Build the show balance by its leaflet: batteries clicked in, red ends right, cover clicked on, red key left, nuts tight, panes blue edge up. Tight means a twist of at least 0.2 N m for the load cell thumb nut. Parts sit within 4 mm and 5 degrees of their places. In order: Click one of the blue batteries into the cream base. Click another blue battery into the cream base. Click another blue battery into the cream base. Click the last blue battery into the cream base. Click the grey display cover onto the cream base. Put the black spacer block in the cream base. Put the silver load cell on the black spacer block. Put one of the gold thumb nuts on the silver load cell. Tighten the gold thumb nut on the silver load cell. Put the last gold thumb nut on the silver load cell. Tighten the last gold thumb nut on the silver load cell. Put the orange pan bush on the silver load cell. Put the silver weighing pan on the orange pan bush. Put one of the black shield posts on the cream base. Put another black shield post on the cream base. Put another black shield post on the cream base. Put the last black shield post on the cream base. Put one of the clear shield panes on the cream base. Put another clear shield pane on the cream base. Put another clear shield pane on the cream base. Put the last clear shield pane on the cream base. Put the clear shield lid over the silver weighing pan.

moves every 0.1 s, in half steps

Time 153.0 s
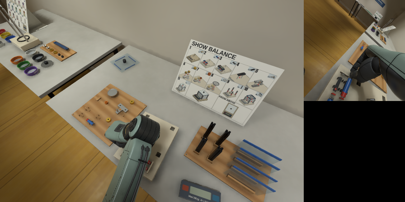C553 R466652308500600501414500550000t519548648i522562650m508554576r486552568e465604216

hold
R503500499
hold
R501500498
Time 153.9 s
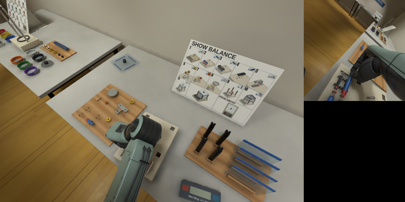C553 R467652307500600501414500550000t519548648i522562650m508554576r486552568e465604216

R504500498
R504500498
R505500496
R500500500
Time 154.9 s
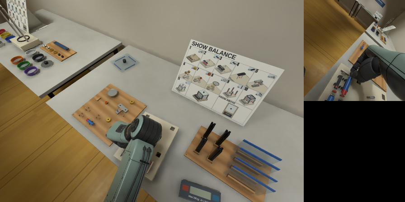C553 R467652307501600501414500550000t519549648i522563650m508554576r486552568e465604216

R500494500
R498488499
R497486501
R500486500
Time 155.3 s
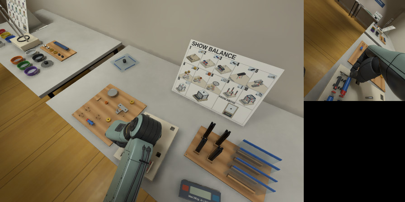C553 R467650307501600501414500550000t519548648i522562650m508554576r486552568e465604216

R504486500
R510490495
R515496491
R519498489
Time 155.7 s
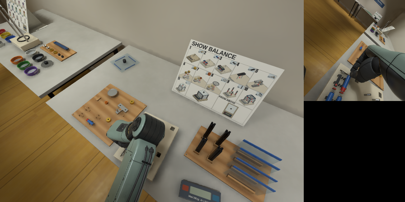C553 R469648306500600501413500550000t519549648i522563650m508554576r486552568e466604216

R521498490
R520502491
R514504493
R508504495
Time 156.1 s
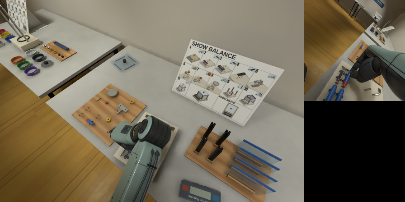C553 R473648304500600501414500550000t519548648i522562650m508554576r486552568e467604215

hold
R500502500
hold
R501502498
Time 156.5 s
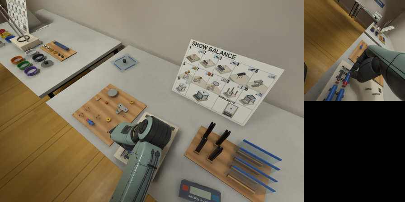C553 R473648304500600501414500550000t519548648i522562650m508554576r486552568e467604215

hold
hold
R500504500
hold
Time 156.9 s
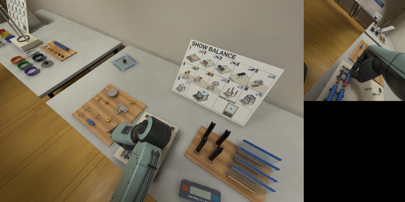C553 R473649304500600501414500550000t519548648i522562650m508554576r486552568e467604215

R503506499
R503506499
R503508499
R503510499
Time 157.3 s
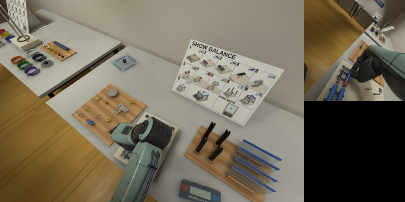C553 R473649304500600501414500550000t519548648i522562650m508554576r486552568e467604215

R503512499
R504514498
R503510499i501490497
R501506498i502490497
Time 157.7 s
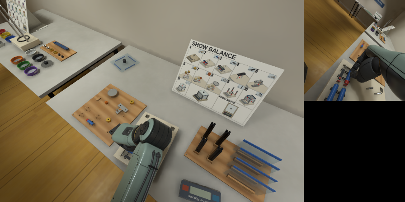C553 R473650304500600501414500550000t519549648i522563651m508554576r486552568e467604215

R501506498
R503508499
R503510499
R504512498
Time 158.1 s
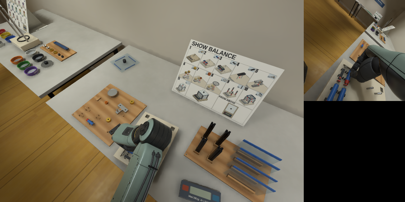C553 R473651304500600501414500550000t519549648i523562650m508554576r486552568e467604215

Ri501491497
R504512498
R504514498
R504516498
R504518498
R504520498
R504522498
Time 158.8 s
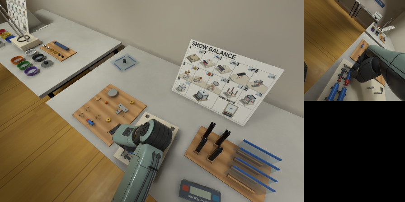C553 R474651304500600501414500550000t519550647i523563651m508554576r486552568e467604215

R504524498
R501502503
hold
Ri501493498
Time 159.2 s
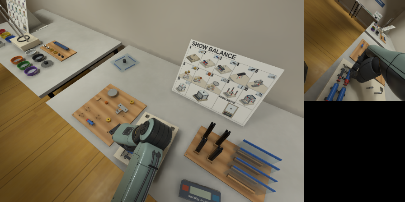C553 R474651304500600501414500550000t520548648i523561650m508554576r486552568e467604215

Rt500506499i500495499m500500502r500499501
Ri501494498m500500503r500498502
R500504500t501508498i501492498m500500502r500499501
Rt501505498i501494498r500500501
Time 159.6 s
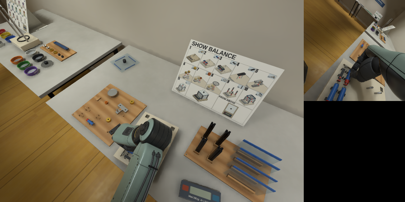C553 R474651304501600501414500550000t519548649i523562650m508554578r486551569e467604215

Ri501495498m500499502r500500502
R498502499
R496492502t501492501i499508501m500499505r500498504
R492482505t500475502i497522502m500500507r500498507
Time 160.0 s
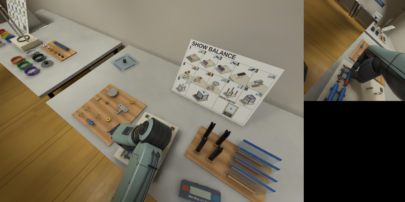C553 R473650304500600501414500550000t519545649i522566651m508552582r486549573e467604215

R490472508t501473501i497532500m500500508r500498508
R482468513t500476499i498523499m500500503
R471472519t500487499i499515498m500500503
R461482527500502500500m500500502
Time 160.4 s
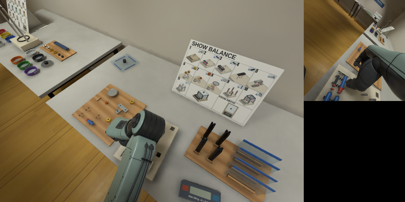C553 R468644307501600501414500550038t519517649i520595650m508552588r486548579e466604217

R455492533500504500500
R449500536501504503500
R447504538501504503500
R447504538502504501500
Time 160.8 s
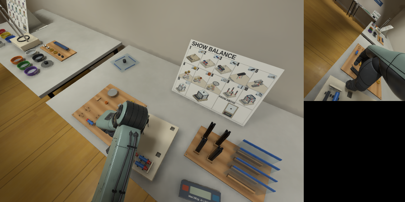C553 R458644314500600500415500553040t519515649i519597650m508552589r486548579e465603221

R447504535502504501500
R445504534502504501500
R446504537502504501500
R446504537502504501500
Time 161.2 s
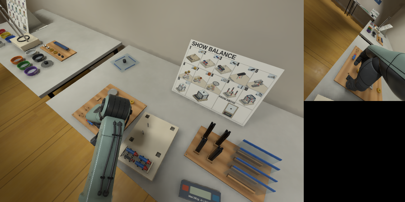C553 R445645324500600500417500556040t519515649i519597650m508552589r486548579e462602226

R446504537502504501500
R447504538502504501500
R447502538
R449504536502504501500
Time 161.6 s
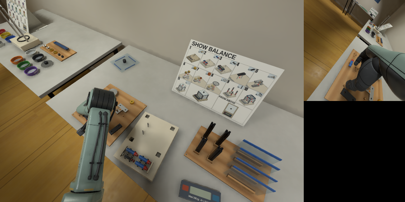C553 R433645332500600500418500558040t519515649i519597650m508552589r486548579e459600232

R450510534
R453518532502504501500
R457528530
R463534528
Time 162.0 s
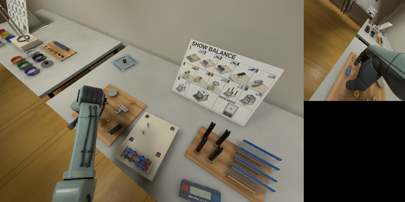C553 R422650339500600500420500560040t519515649i519597650m508552589r486548580e456598238

R470534524
R478530519
R485522512
R490514508
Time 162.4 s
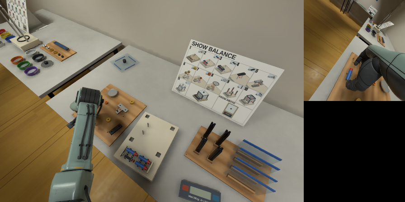C553 R418656343500600501420499560040t519515649i519597650m508552589r486548580e454595243

hold
hold
hold
R502502501
R502506501
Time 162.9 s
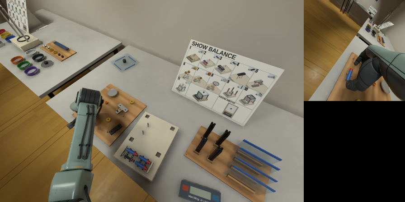C553 R418657343500600501420499560040t519515649i519597650m508552589r486548580e454595243

R500508500
R500510500
R500514500
R500516500
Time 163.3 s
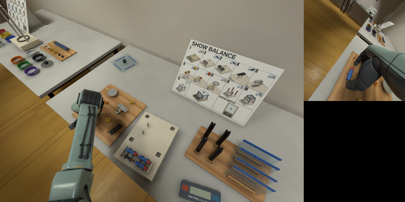C553 R418659343500600501420499560040t519515649i519597650m508552589r486548580e454595244

R500514500500498500500
R500512500
R502508501
R502506501
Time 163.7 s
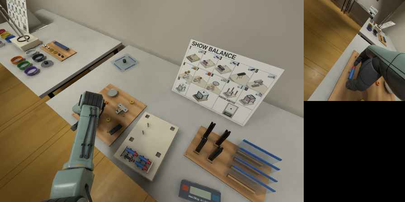C553 R418662343500600501419499559040t519515649i519597650m508552589r486548580e454595244

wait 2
R500500500
hold
Rt500504500i500498500
Rt500507500i500495500
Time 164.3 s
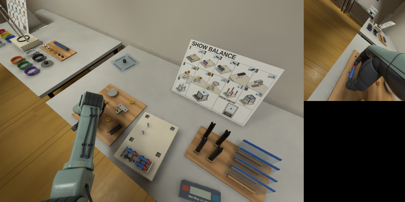C553 R418663344500600501419499559039t519516649i519597650m508552589r486548580e454595244

Ri500495500
Rt500505500i500495500
Rt500504500i500495500
Ri500495500
